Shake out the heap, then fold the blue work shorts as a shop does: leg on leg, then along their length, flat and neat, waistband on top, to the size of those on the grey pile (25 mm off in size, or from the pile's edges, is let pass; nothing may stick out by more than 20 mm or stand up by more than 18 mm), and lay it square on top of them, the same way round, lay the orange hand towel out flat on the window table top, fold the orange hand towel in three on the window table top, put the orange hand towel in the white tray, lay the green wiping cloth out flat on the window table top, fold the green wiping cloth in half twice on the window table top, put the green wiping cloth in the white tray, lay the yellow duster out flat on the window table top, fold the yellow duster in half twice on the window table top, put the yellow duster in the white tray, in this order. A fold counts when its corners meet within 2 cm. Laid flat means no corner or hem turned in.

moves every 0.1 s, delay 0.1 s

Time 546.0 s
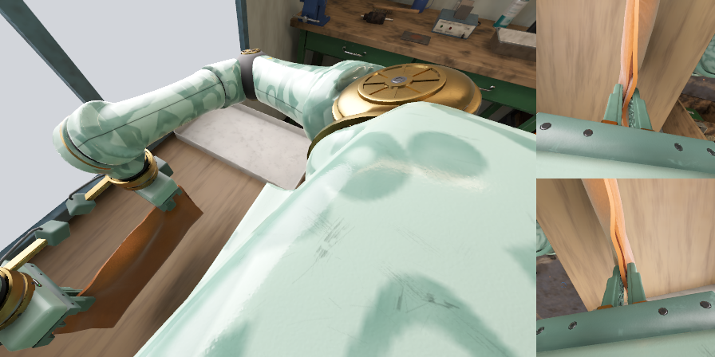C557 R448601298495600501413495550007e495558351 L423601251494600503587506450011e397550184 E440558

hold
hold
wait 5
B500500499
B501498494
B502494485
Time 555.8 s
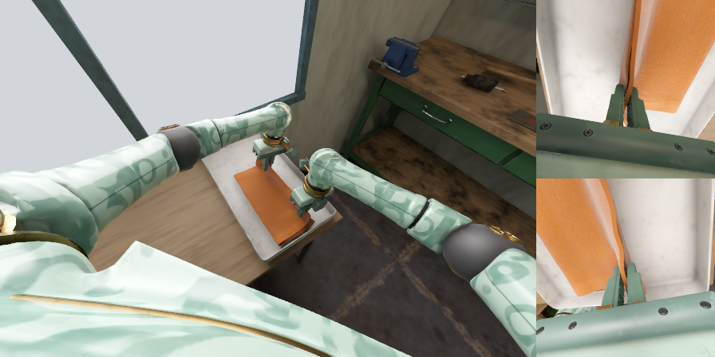C554 R529644319484598492586518549007e586579272 L501644364486599491414483451007e458572321 E520555

R503503502 L502504502
hold
hold
hold
R500500500
L500500499500500500506
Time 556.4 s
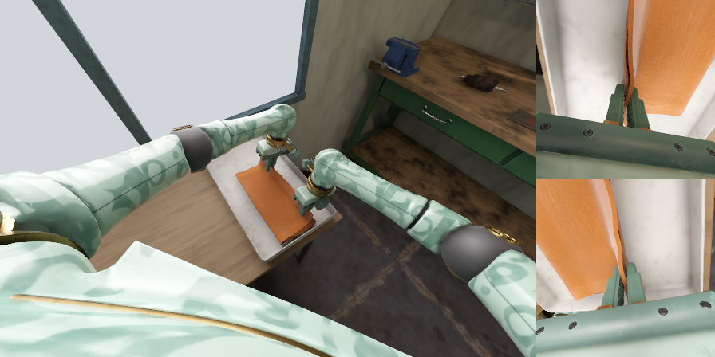C554 R531646320482598491585520548007e586580272 L502646365485598491414482452007e463572320 E520555

R500500500 L500500500
R501500500500500500505 L500500500500500500514
R502500501 L502499501500500500504
R503499501500500500508 L502499501
R503499501 L502499501500500500508
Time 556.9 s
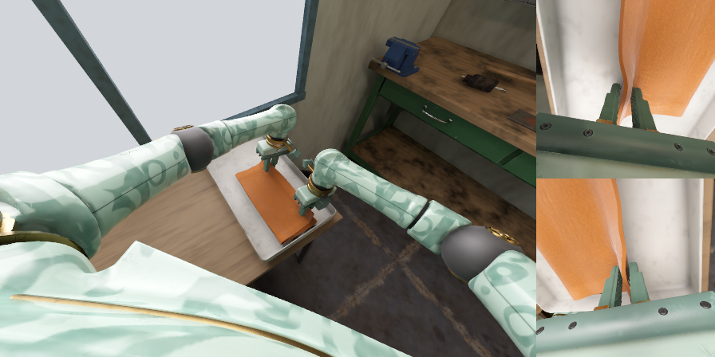C554 R531646321482598491585520548012e586580272 L502646365485598491414482452012e464572320 E520555

R502499502501500500506 L503499501500500500514
R503498502 L504498502
R505498502501500499500 L505497503501500499500
R508498504501500497500 L508497504502500497500
R510497506502500496503 L510497506503500496503
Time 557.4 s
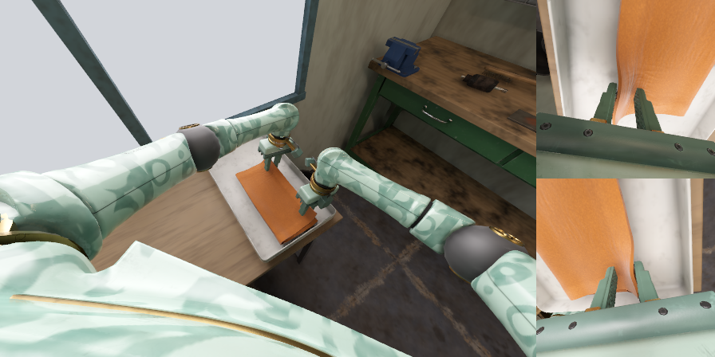C554 R533646322483598492585519549026e587579272 L504646366485599491414483452026e467570320 E520555

R510495507502500496500 L511496507503500496500
R510493506503500495500 L511494507502500496500
R507489505503500495500 L508490504502500495500
R504484503503500495503 L504484502503500495503
R499479499502500495500 L498480500503500495500
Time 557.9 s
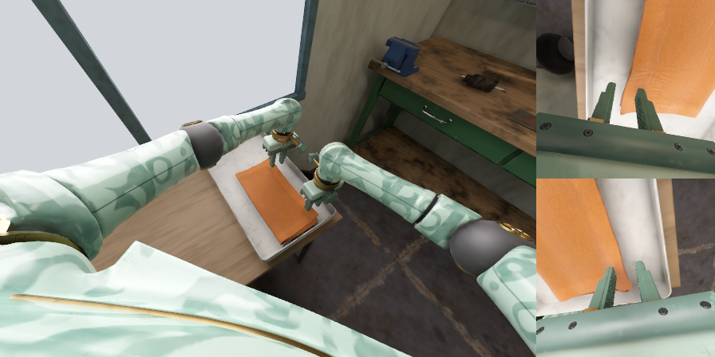C554 R538643325491600497586510549029e588576273 L510643370493600495413492451029e467569321 E520555

R494475496502500495505 L495477497502500495505
R489473493502500496500 L490474494502500497500
R486474490501500498503 L487472493501500498503
R487479491500500499500 L488477492500500498500
R491484494500500499500 L491484493
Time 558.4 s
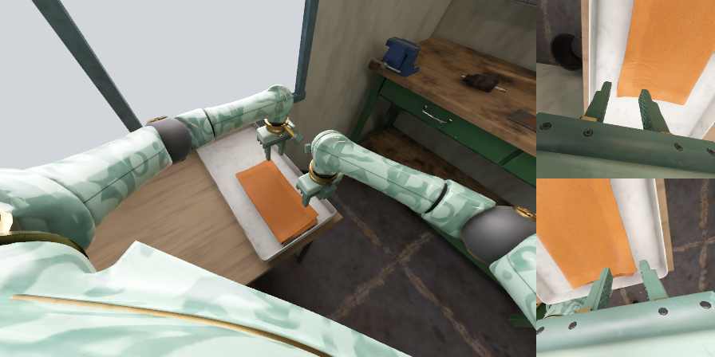C554 R535630323498600501587501549040e590570276 L506630368500600500413500451040e450569324 E520555

R495492497 L495493496
R499497499
L500500500500500500500
hold
L500499499
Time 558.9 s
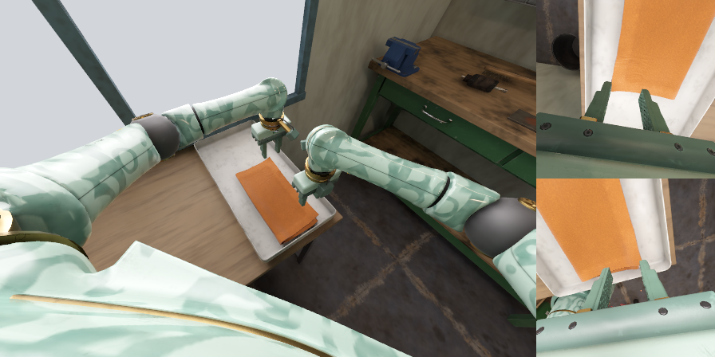C554 R532626321499600501587500549040e589567278 L504626367501600500413501451040e446568324 E520555

hold
B499502505
B496505515
B493509526
B491513536
B488516546
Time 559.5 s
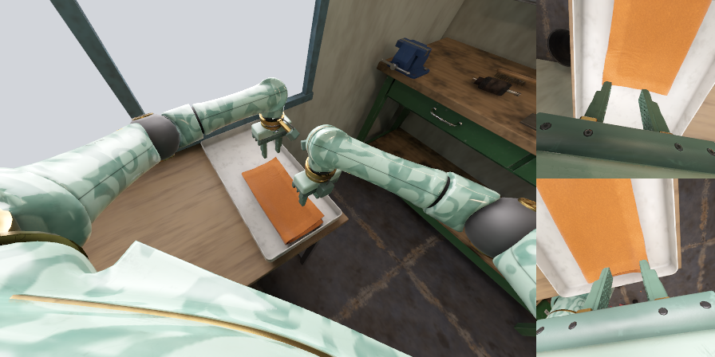C554 R532626321499600501587501549040e589567278 L504626366501600500413501451040e445568324 E520555

B485519555
B483522563
B481524569
B480526574
B479527578
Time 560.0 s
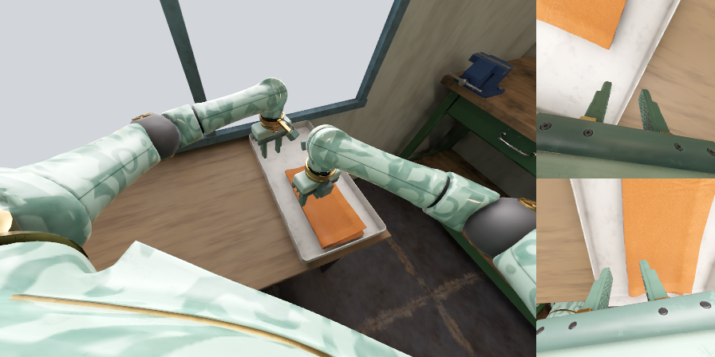C554 R532626321499600501587501549040e589567278 L504626366501600500413501451040e445568324 E520555

B478528580
B477528581
B478527579
B479526577
B480525573
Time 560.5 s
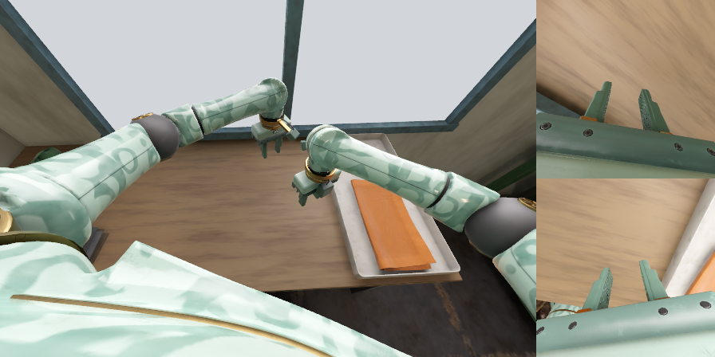C554 R532626321499600501587501549040e590567278 L504626367501600500413501451040e446568324 E520555

B482523567
B484521560
B486518551
B489515542
B492512533
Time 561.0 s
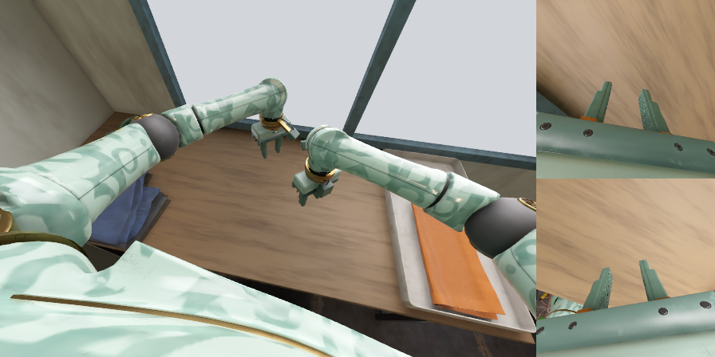C554 R532626321499600501587500549040e590567278 L504626367501600500413501451040e446568324 E520555

B494508522
B497504511
B501505505
B504514507
B508526514
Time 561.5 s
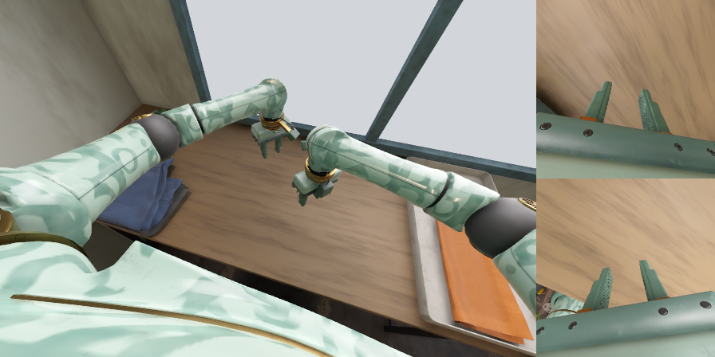C554 R532626321499600501587500549040e589568278 L504626367501600501413501451040e445568325 E520555

B511537521
B514547527
B516554531
B517559534
B517562535
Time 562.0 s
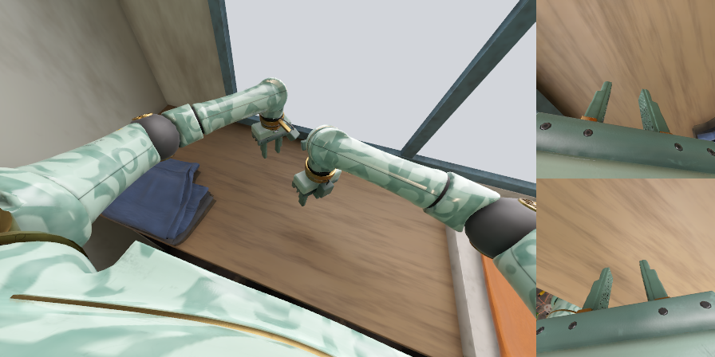C554 R532626321499600501587501549040e589568278 L504626367501600501413501451040e445568325 E520555

B517561535
B517557533
B515551529
L501499499 B512542524
B509532518
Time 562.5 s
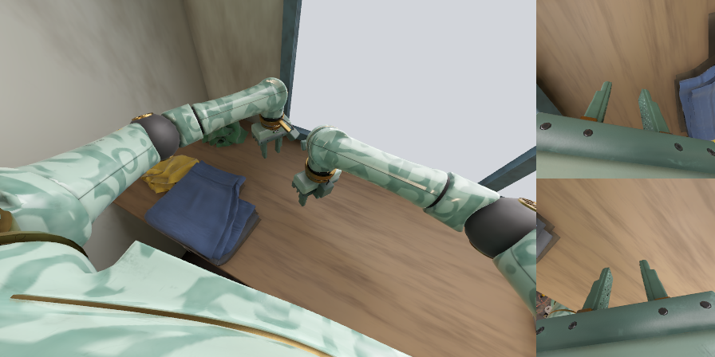C554 R532626321499600501587501549040e590567277 L504626366501600500413501451040e446568324 E520555

B506520511
hold
hold
hold
hold
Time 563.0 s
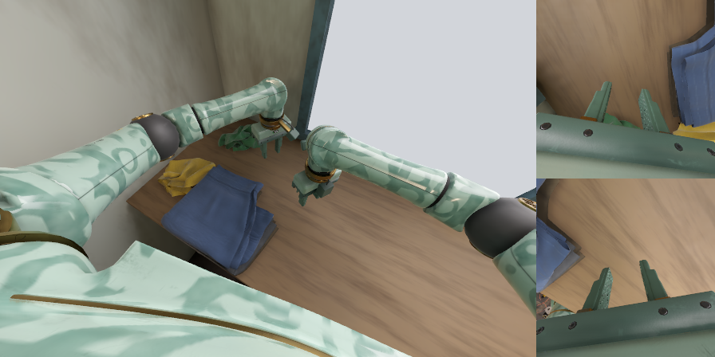C554 R532626321499600501587501549040e589567278 L504626367501600500413501451040e445568324 E520555

hold
hold
hold
E500496
E500480
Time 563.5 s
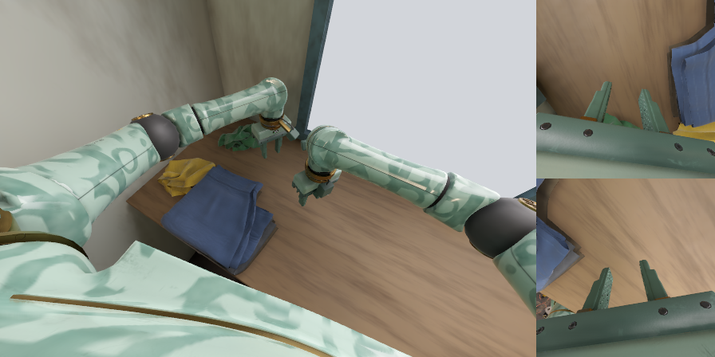C554 R532626321499600501587501549040e589567278 L504626367501600500413501451040e445568324 E520555

E500458
E500446
E500455
hold
hold
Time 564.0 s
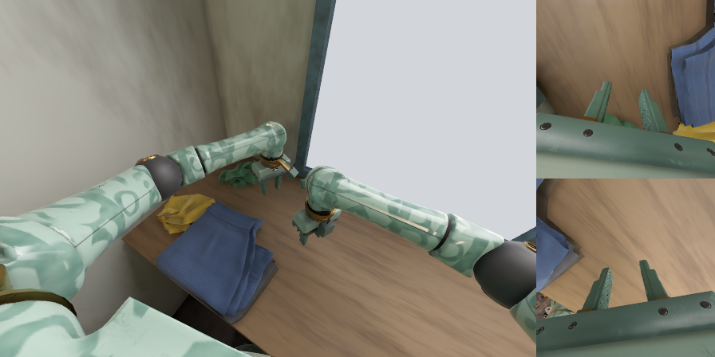C543 R532629318499600501587501550040e589571275 L504630364501600500413501451040e445571322 E520544

hold
hold
hold
hold
L499500501500496499500
L498500502500492498500
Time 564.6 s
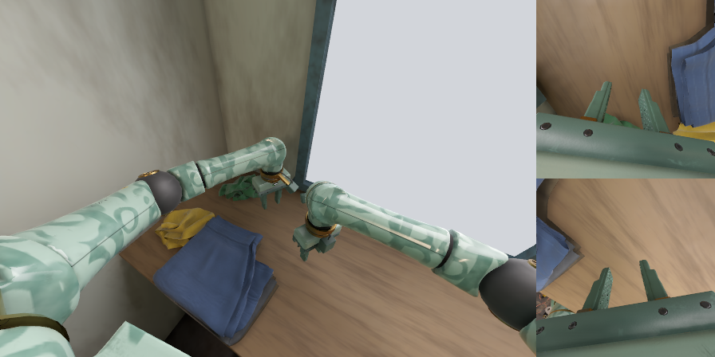C541 R532630318499600501587501550040e589572275 L504630363501600500413501450040e445572321 E520542

L497499504500488497500
L497499505500485496500
L497500506500483495500
L496501507500483495500
L496500507500483495500
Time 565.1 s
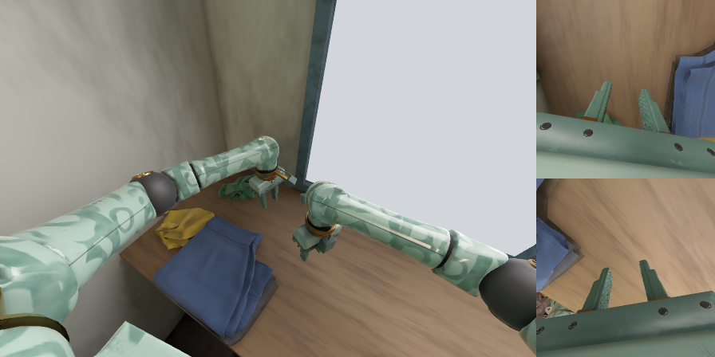C541 R532630318499600501587501550040e589572275 L502631366508600501429507430040e442573321 E520542

L496499506500483496500
L497499506500482496500
L497499507500482495500
L497500507500483495500
L497500507501483495500
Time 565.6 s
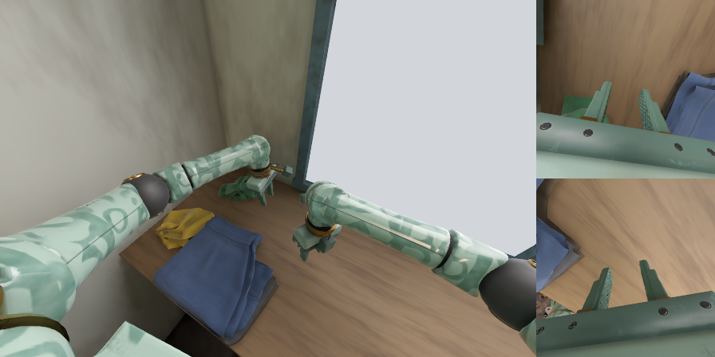C541 R532630318499600501587501550040e589572275 L500631370515599505456511411040e439573320 E520542

L496500507501483496500
L496499507500483496500
L496499507500483495500
L496499507500483495500
L496499507500483495500
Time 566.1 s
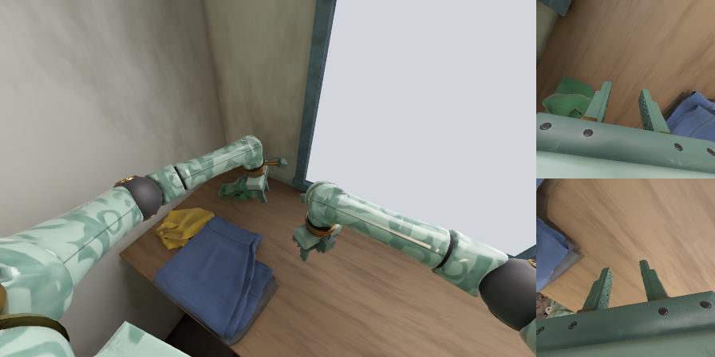C541 R532630318499600501587501550040e589572275 L498631374521597512488514402040e435574319 E520542

L497499507500483495500
L496500507500483495500
L495501507500482496500
L495501508500482496500
L496500507500483495500
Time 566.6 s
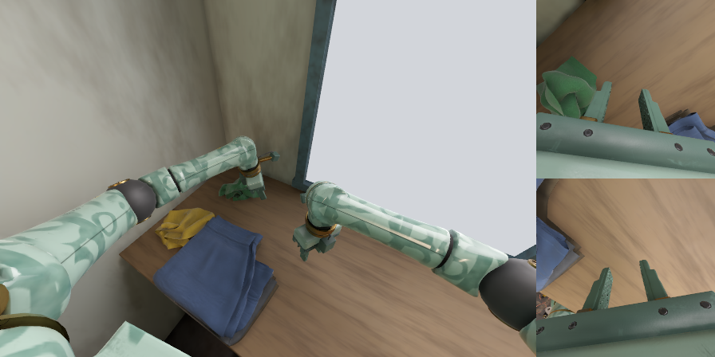C541 R532630318499600501587501550040e589572275 L496631378524595519521514403040e432575318 E520542

L496499506500483495500
L496499506500483496500
L495500507501483496500
L495500507501483495500
L494499507500483495500
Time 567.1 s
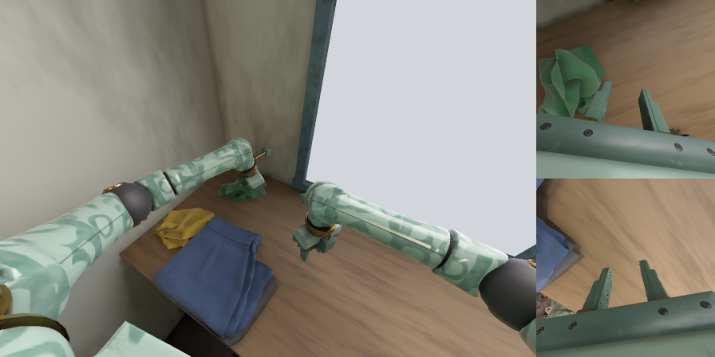C541 R532630318499600501587501550040e589572275 L494631382525593527552511415040e429577317 E520542

L494499507500483495500
L495500507500483496500
L496499507500483496500
L496498507500483495500
L495499506500483495500
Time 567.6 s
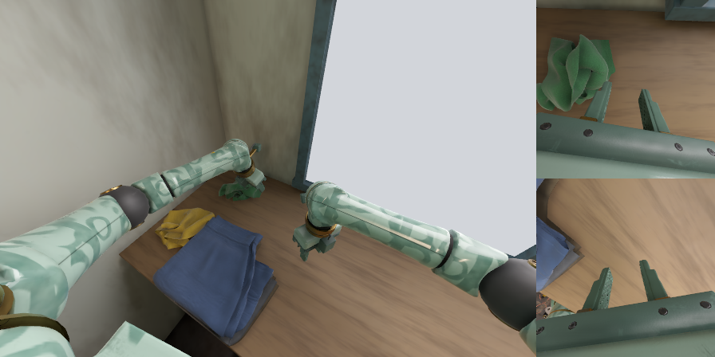C541 R532630318499600501587501550040e589572275 L491631386523591535577505436040e428578316 E520542

L496499505500486497500
L498499504500490498500
L499499502
hold
L499500499501500500500
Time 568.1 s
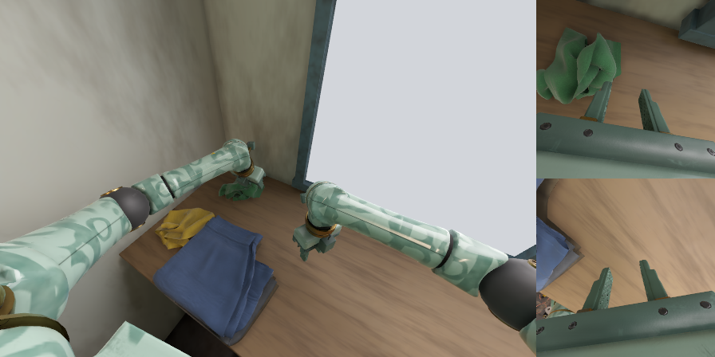C541 R532630318499600501587501550040e589572275 L490631388520590539587501452040e428578315 E520542

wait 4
L500499500
hold
L500499500
hold
hold
L491500500499498500500
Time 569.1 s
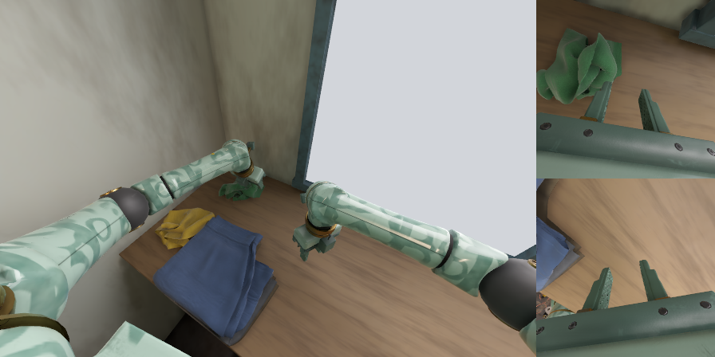C541 R532630318499600501587501550040e589572275 L490631388520590539587502452040e428579315 E520542

L481501501498496501500
L469502501497494501500
L461501502496493501500
L458501504496492502500
L459501505496492502500
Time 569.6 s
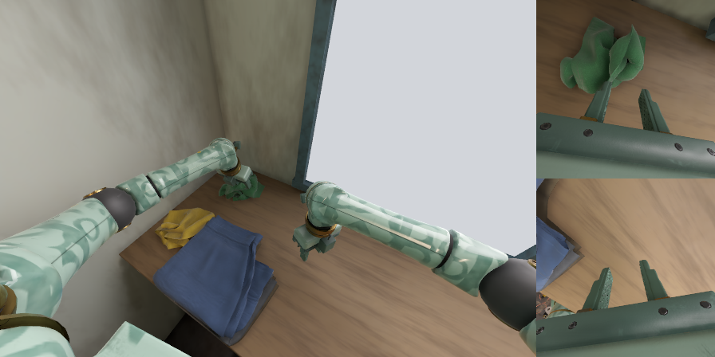C541 R532630318499600501587501550040e589572275 L476631389515592536592501460040e422577314 E520542

L459501504496492502500
L460501503496492502500
L467501501497493502500
L477500501498495501500
L488499501
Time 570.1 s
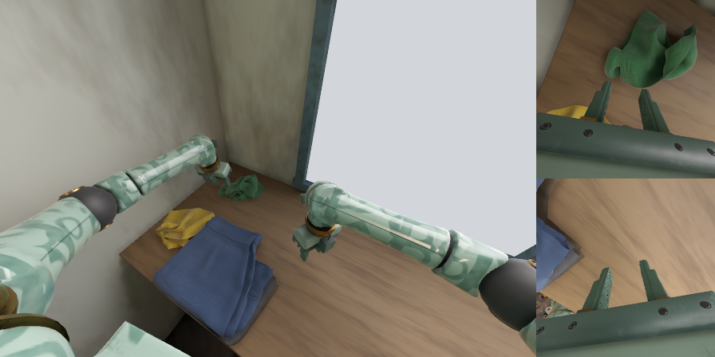C541 R532630318499600501587501550040e589572275 L456632391508594532596502473040e414575312 E520542

L496499500
hold
hold
L500500500501503501500
L500500500502507502503
L501500500503512503500
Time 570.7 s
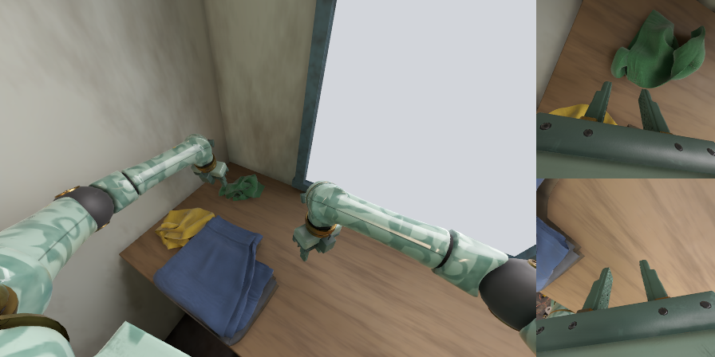C541 R532630318499600501587501550040e589572275 L454632391507594532596502472040e413574311 E520542

L501501500504515503495
L501501500505517503500e493498497
L501501500505517503500
L501502500505517503500
L501502499505517503500
